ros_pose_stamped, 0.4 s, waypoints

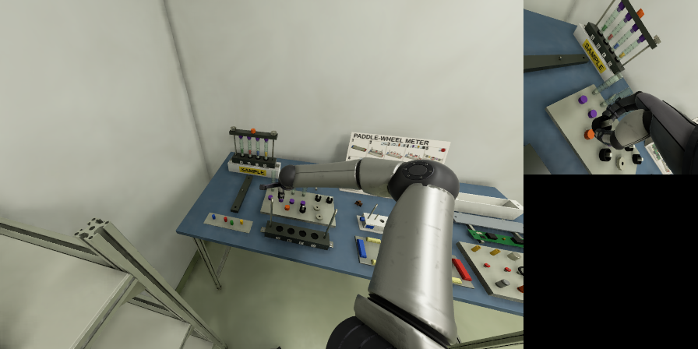R 551 -313 989, 0 0 -100, 88 -47 0, 20, tips 13 22 104, 20 54 105, 5 54 105, -9 35 49. Base. Head -24 40. Camera 128 -37 1508, 70 -31 -64, -41 -91 0
pose: {position: {x: 0.5515, y: -0.3132, z: 0.9890}, orientation: {x: 0.856, y: 0.517, z: 0.001, w: 0.000}}
gripper: {position: 0.0200}
thumb: {thumb_x: 0.0130, thumb_y: 0.0217, thumb_z: 0.1041}
index: {index_x: 0.0197, index_y: 0.0543, index_z: 0.1050}
middle: {middle_x: 0.0049, middle_y: 0.0542, middle_z: 0.1050}
ring: {ring_x: -0.0086, ring_y: 0.0349, ring_z: 0.0491}
base: {forward: 0.0000, left: 0.0000, turn_left: 0.000}
head: {pan: -0.420, tilt: 0.696}

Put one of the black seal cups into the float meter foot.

pose: {position: {x: 0.4952, y: -0.2804, z: 0.9878}, orientation: {x: 0.856, y: 0.517, z: 0.000, w: -0.001}}
gripper: {position: 0.0050}
thumb: {thumb_x: 0.0150, thumb_y: 0.0431, thumb_z: 0.0967}
index: {index_x: 0.0181, index_y: 0.0449, index_z: 0.1021}
middle: {middle_x: 0.0048, middle_y: 0.0432, middle_z: 0.1000}
ring: {ring_x: -0.0086, ring_y: 0.0356, ring_z: 0.0474}
base: {forward: 0.0001, left: 0.0001, turn_left: 0.000}
